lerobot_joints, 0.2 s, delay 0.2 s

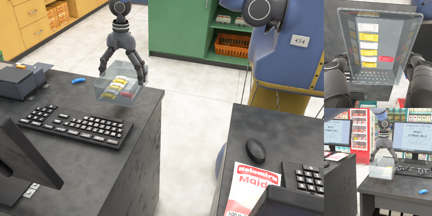R joints 22 118 -25 117 -71 20 21, 473 -710 135, 10 0 -99, 0 100 0, 146, tips 0 -85 177, 15 83 178, -15 83 178. Torso joints 518. Camera 1312 -306 676, -77 -22 -60, -29 96 2
{"j1.pos": 21.7, "j2.pos": 117.5, "j3.pos": -24.9, "j4.pos": 117.5, "j5.pos": -71.3, "j6.pos": 19.6, "j7.pos": 21.2, "grip.pos": 96, "thumb_x.pos": 0.0, "thumb_y.pos": -85.2, "thumb_z.pos": 177.1, "index_x.pos": 15.2, "index_y.pos": 83.0, "index_z.pos": 178.5, "middle_x.pos": -15.2, "middle_y.pos": 83.1, "middle_z.pos": 178.4, "t1.pos": 517.6}

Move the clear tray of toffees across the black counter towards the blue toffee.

{"j1.pos": 25.0, "j2.pos": 119.4, "j3.pos": -34.7, "j4.pos": 120.5, "j5.pos": -65.0, "j6.pos": 17.2, "j7.pos": 20.9, "grip.pos": 86, "thumb_x.pos": 0.0, "thumb_y.pos": -70.7, "thumb_z.pos": 180.6, "index_x.pos": 15.2, "index_y.pos": 71.9, "index_z.pos": 181.0, "middle_x.pos": -15.2, "middle_y.pos": 69.7, "middle_z.pos": 181.5, "t1.pos": 516.6}
